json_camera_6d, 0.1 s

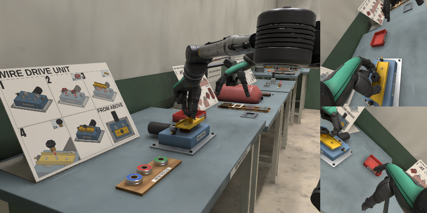R 292 -53 1141, 0 98 20, -92 -8 39, 96, tips 15 -12 123, 24 105 124, 6 106 125, -10 40 67, -21 39 60. L 102 20 946, -1 98 20, 22 19 -96, 45, tips 15 -16 124, 24 -76 126, 7 -77 125, -10 -41 65, -22 -40 58. Base. Camera 319, 0 -98 -20
{"right": {"position": [0.292, -0.053, 1.141], "rotation": [-0.402, 0.185, -0.897, -0.916, -0.083, 0.393], "gripper": 0.096, "thumb": [0.015, -0.012, 0.123], "index": [0.024, 0.105, 0.124], "middle": [0.006, 0.106, 0.125], "ring": [-0.010, 0.040, 0.067], "little": [-0.021, 0.039, 0.060]}, "left": {"position": [0.102, 0.020, 0.946], "rotation": [0.975, -0.038, 0.220, 0.223, 0.194, -0.955], "gripper": 0.045, "thumb": [0.015, -0.016, 0.124], "index": [0.024, -0.076, 0.126], "middle": [0.007, -0.077, 0.125], "ring": [-0.010, -0.041, 0.065], "little": [-0.022, -0.040, 0.058]}, "base": [0.000, 0.000, 0.000]}

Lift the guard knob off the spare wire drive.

{"right": {"position": [0.292, -0.053, 1.142], "rotation": [-0.402, 0.185, -0.897, -0.916, -0.082, 0.393], "gripper": 0.096, "thumb": [0.015, -0.012, 0.123], "index": [0.023, 0.106, 0.124], "middle": [0.006, 0.106, 0.125], "ring": [-0.010, 0.040, 0.066], "little": [-0.021, 0.039, 0.060]}, "left": {"position": [0.102, 0.020, 0.948], "rotation": [0.986, 0.033, -0.164, -0.167, 0.196, -0.966], "gripper": 0.045, "thumb": [0.015, -0.017, 0.124], "index": [0.024, -0.077, 0.126], "middle": [0.007, -0.077, 0.125], "ring": [-0.010, -0.041, 0.065], "little": [-0.022, -0.040, 0.058]}, "base": [0.000, 0.000, 0.000]}
